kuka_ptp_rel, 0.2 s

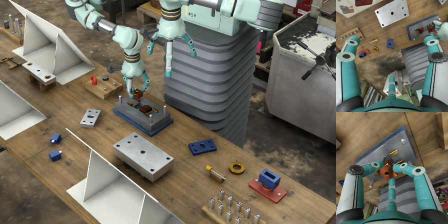R joints 80 39 -102 130 -137 96 44, 356 -146 120, 0 2 -100, -94 -33 0, 30, tips 0 -30 146, 10 5 142, -24 14 146. L joints 115 27 -91 94 -109 123 -64, 478 110 430, 0 0 -100, 0 -100 0, 142, tips 0 82 147, 71 -41 147, -71 -41 147. Torso joints 505. Camera 1532 830 1243, -64 -44 -63, -57 82 1

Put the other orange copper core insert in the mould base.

R: PTP_REL {A1 -2.27, A2 -0.76, A3 -0.79, A4 -1.16, A5 -2.25, A6 -0.83, A7 1.75}
R: GRIP(14.8)
